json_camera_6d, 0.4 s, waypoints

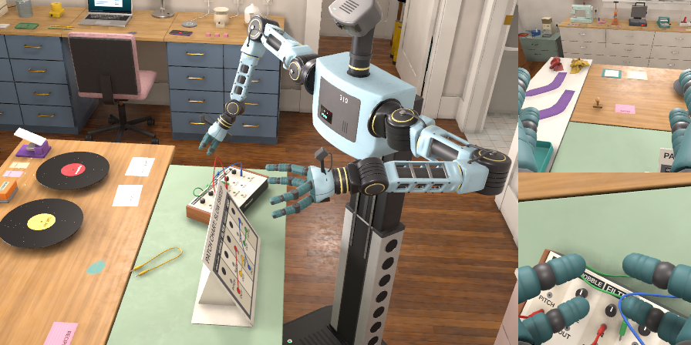R -219 -80 2263, -58 75 31, 3 -36 93, 23, tips 19 -20 109, 19 20 109, -19 20 109, -19 -19 109. L 34 39 1310, -99 14 2, -6 -55 84, 112, tips 19 66 131, 19 -66 131, -19 -66 131, -19 66 131. Base. Camera 1374, 2 -84 -54
{"right": {"position": [-0.219, -0.080, 2.263], "rotation": [-0.812, -0.551, -0.193, 0.025, -0.363, 0.932], "gripper": 0.023, "thumb": [0.019, -0.020, 0.109], "index": [0.019, 0.020, 0.109], "middle": [-0.019, 0.020, 0.109], "ring": [-0.019, -0.019, 0.109]}, "left": {"position": [0.034, 0.039, 1.310], "rotation": [-0.128, -0.826, -0.549, -0.056, -0.546, 0.836], "gripper": 0.112, "thumb": [0.019, 0.066, 0.131], "index": [0.019, -0.066, 0.131], "middle": [-0.019, -0.066, 0.131], "ring": [-0.019, 0.066, 0.131]}, "base": [0.000, 0.000, 0.000]}

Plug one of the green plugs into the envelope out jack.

{"right": {"position": [-0.235, -0.026, 2.245], "rotation": [-0.903, -0.137, -0.407, -0.359, -0.281, 0.890], "gripper": 0.023, "thumb": [0.019, -0.020, 0.109], "index": [0.019, 0.020, 0.109], "middle": [-0.019, 0.020, 0.109], "ring": [-0.019, -0.020, 0.109]}, "left": {"position": [0.034, 0.039, 1.311], "rotation": [-0.127, -0.826, -0.550, -0.056, -0.547, 0.835], "gripper": 0.112, "thumb": [0.019, 0.066, 0.131], "index": [0.019, -0.066, 0.131], "middle": [-0.019, -0.066, 0.131], "ring": [-0.019, 0.066, 0.131]}, "base": [0.000, 0.000, 0.000]}
